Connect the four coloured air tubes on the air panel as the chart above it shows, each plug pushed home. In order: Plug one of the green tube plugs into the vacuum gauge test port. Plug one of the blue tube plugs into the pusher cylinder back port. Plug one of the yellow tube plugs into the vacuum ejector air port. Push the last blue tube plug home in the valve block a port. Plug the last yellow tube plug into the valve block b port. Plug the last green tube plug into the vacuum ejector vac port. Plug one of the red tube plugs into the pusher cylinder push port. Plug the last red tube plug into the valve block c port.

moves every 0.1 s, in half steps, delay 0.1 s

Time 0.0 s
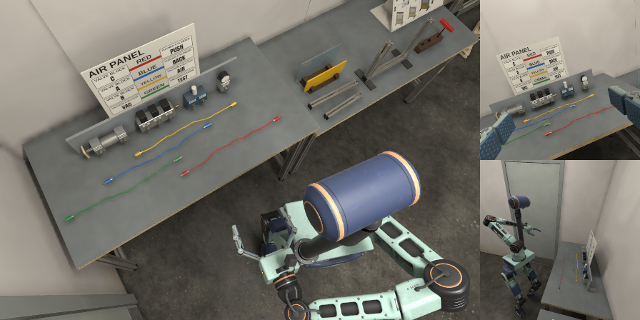C568 R525747301464518592593501536138e630704253

hold
B500501501
B500505504
B500510508
B500515512
B500519515
B500523519
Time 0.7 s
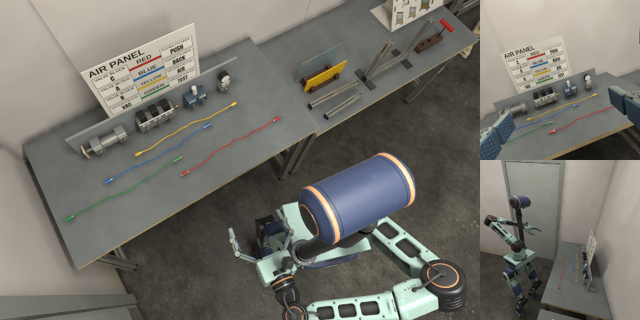C568 R521747298462518591592501538138e627704253

B500526522
B499530524
B499532526
B499535528
B500537530
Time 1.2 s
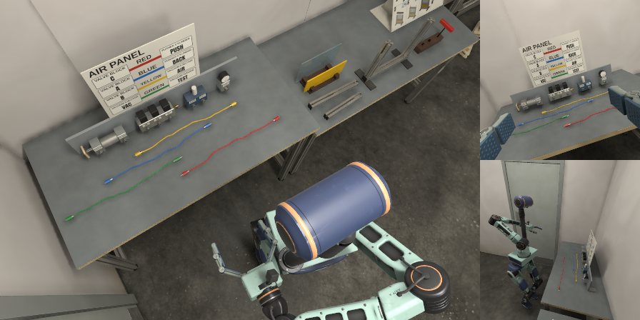C568 R508747288455518587589501546138e617704252

B500536529
B499536530
B499536530
B499535528
B499533526
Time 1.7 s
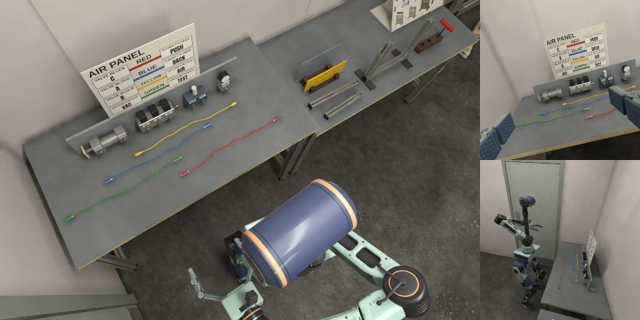C568 R491747272445518582583501556138e604704249

B500531525
B500528523
B500524520
B500520516
B500516513
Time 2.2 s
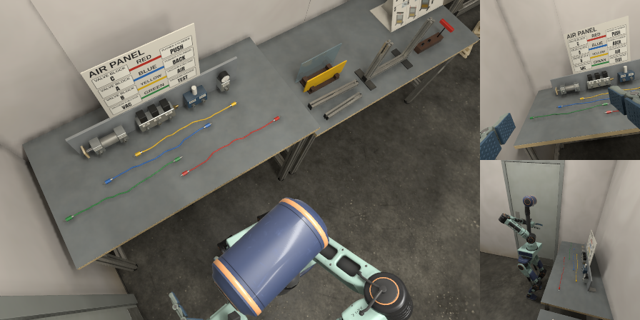C568 R479747259438518576578501563138e594704246

B500511509
B500507506
hold
hold
hold
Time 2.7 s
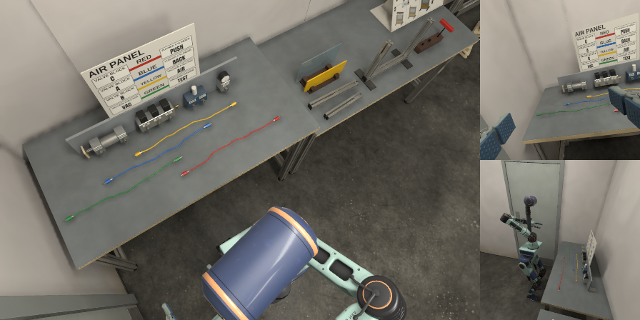C568 R475747254435518574576501565138e590704245

hold
hold
R505486480492498499460
R511470455482494499460
R518454439474492500460
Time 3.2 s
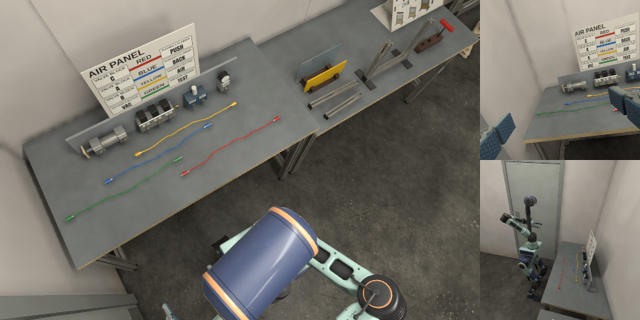C568 R476746252435520573575503566138e590703246

R521442430470492502460
R529434430470492504460
R540428435470494508460
R548422446473496512460
R553418454475498516460
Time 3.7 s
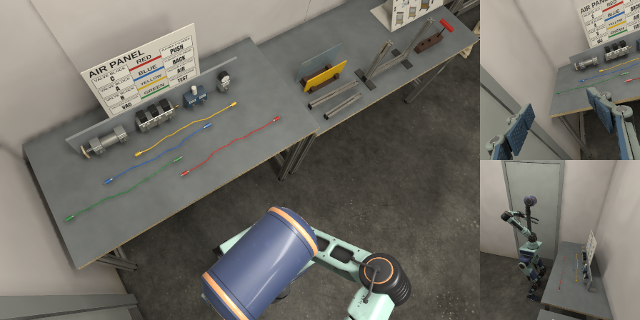C568 R483730234429536560569523568079e590696257

R558420466477500520472
R562420474480500523500e537524517
R567416483482500527500
R568418491484500529500
R570420499484500531500
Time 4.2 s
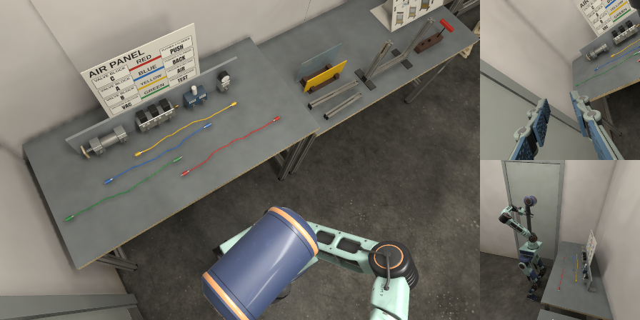C568 R500707225421535550561550561036e598699264

R573420505484502533500
R573422507484500533500
R573420509484500533500
R571422511484498533500
R571424511484498533500
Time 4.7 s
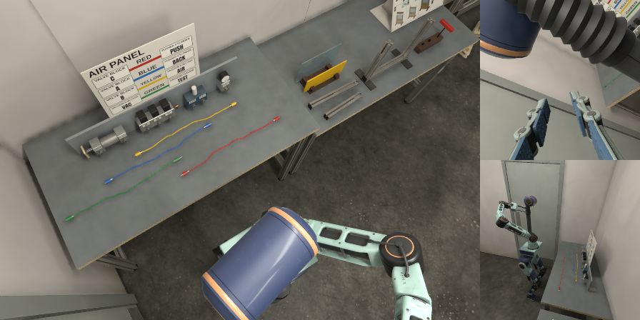C568 R520685226413518545542575552036e608707270

R571424515484496533500
R572424519482496533500
R570426529480498531500
R567430539480502527500
R562436554480504523500
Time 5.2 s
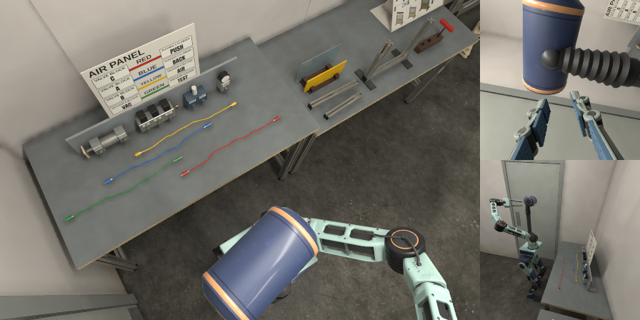C568 R539665231409498540515591538036e614714274

R557444568479508520500
R548454585479514516500
R535468594481520509500
R521480603482524503500
R512492607484528497500
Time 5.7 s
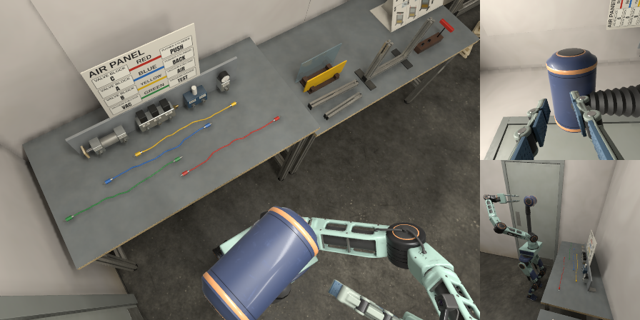C568 R554651252414493550502598518036e617717278

R502504608485530493500
R494512609485532489500
R490516609485534487500e500500494
R487518605485532487500e499504482
R485522605483532487500e497502482
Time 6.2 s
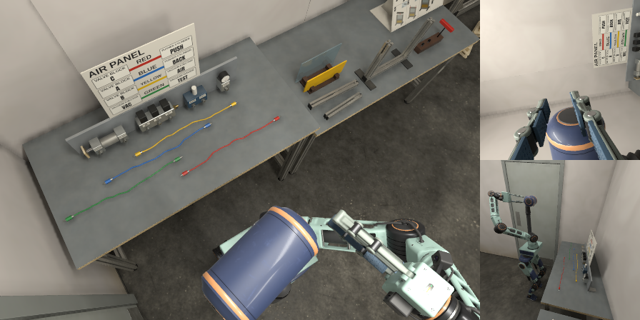C568 R554652281430507571512599501036e617717280

R485522605483532487500e494500470
R483522605483532487500e490494471
R483522601483532489500e486488467
R484524607481532491500e479482461
R484524607481532491500
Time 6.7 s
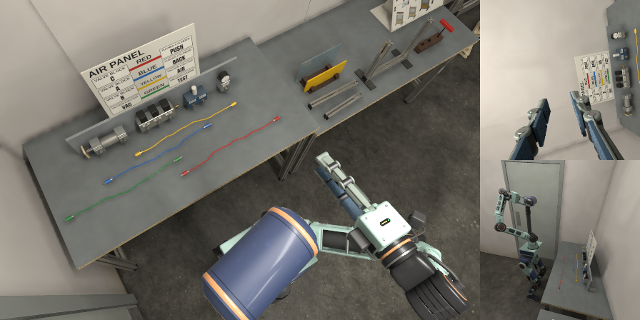C568 R550658310454527585520596480036e615716274

R485524605481532493500
R483522605481532493500
R484522607480532495500
R481522606480530497500e455442509
R483524605480530497500e449438518
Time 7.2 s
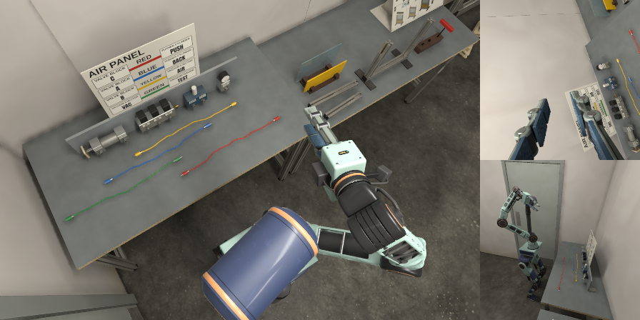C568 R547664338482546587516589457036e606705271

R483522603482530499500e443438520
R483522605482532499500e434434525
R483522605482532501500
R482524608480532503500
R481524602482530503500
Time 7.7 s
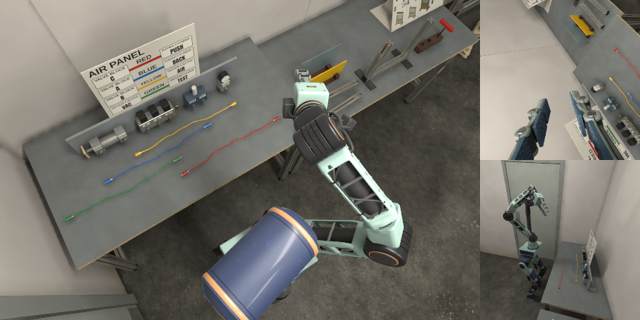C568 R543670367507562578501578437036e589687277

R483522597482528503500
R484520591484526505500e407458553
R487516575488522505500
R490512557492516505500
R492506529498508502500
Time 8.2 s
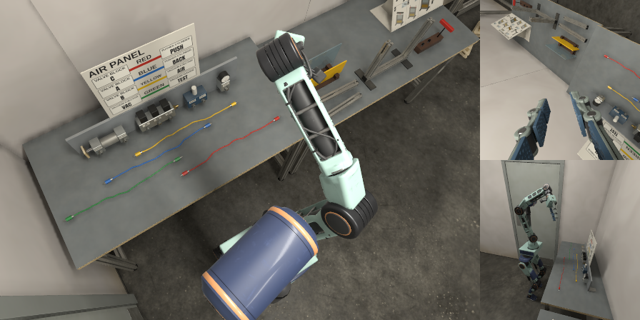C568 R539675392523576561480565427036e564674291

R497500508
hold
R500500500
hold
R496500500
